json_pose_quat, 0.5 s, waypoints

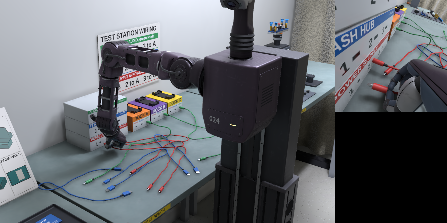R -2 -596 864, 7 -40 -92, -99 8 -10, 0, tips 13 29 91, 16 41 91, 5 38 53, -9 36 47, -19 35 42. Base. Camera 1067 560 1642, -72 -58 -37, -63 78 1
{"arm": {"position": [-0.002, -0.596, 0.864], "rotation": [0.111, 0.657, -0.725, 0.173], "gripper": 0.000, "thumb": [0.013, 0.029, 0.091], "index": [0.016, 0.041, 0.091], "middle": [0.005, 0.038, 0.053], "ring": [-0.009, 0.036, 0.047], "little": [-0.019, 0.035, 0.042]}, "base": [0.000, 0.000, 0.000]}

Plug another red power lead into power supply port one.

{"arm": {"position": [-0.001, -0.616, 0.862], "rotation": [0.112, 0.658, -0.724, 0.174], "gripper": 0.001, "thumb": [0.015, 0.040, 0.085], "index": [0.018, 0.032, 0.085], "little": [-0.018, 0.035, 0.044]}}
